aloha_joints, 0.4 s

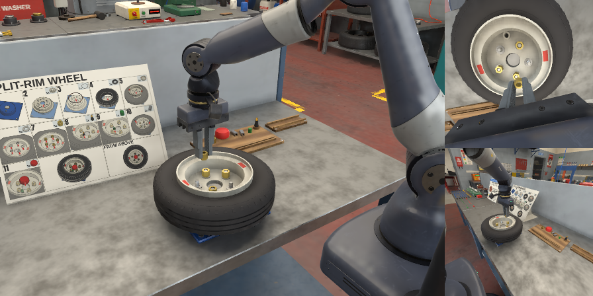R joints -33 36 79 0 64 -150, 464 263 140, 0 0 -100, -6 100 0, 16. Torso joints 530. Base. Camera -202 661 573, 73 -49 -48, -55 -83 2
[-0.576, 0.632, 1.387, -0.002, 1.120, -2.620, 0.15, 0.530, 0.000, 0.000, 0.000]

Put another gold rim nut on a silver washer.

[-0.654, 0.652, 1.402, -0.001, 1.086, -2.897, 0.00, 0.530, 0.000, 0.000, 0.000]
